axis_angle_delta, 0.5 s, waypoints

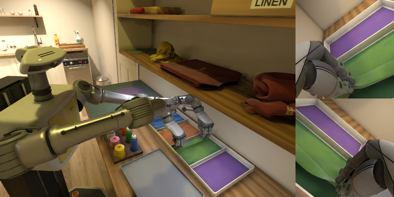R 642 131 49, 7 -9 -99, 61 -79 11, 0, tips 17 42 135, 25 56 135, 8 55 136, -11 47 60. L 808 226 49, 6 -9 -99, -57 82 -11, 0, tips 18 -45 135, 27 -56 136, 6 -54 135, -11 -47 60. Base. Camera 483 -557 699, -2 89 -46, 100 3 2

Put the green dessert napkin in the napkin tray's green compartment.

right position: -0.2 0.5 -1.4; rotation: -0.84 -0.54 0.04 1.5; gripper: 0.0; thumb: 0.2 2.1 -0.8; index: -0.2 -0.9 -0.4; middle: -0.2 -1.1 -0.6; ring: 0.0 0.0 0.0
left position: -0.1 0.3 -1.5; rotation: -0.82 -0.57 0.01 1.4; thumb: 0.3 -2.1 -0.9; index: -0.3 1.1 -0.4; middle: 0.0 0.8 -0.4; ring: 0.0 0.0 0.0
base: 0.0 0.0 0.0
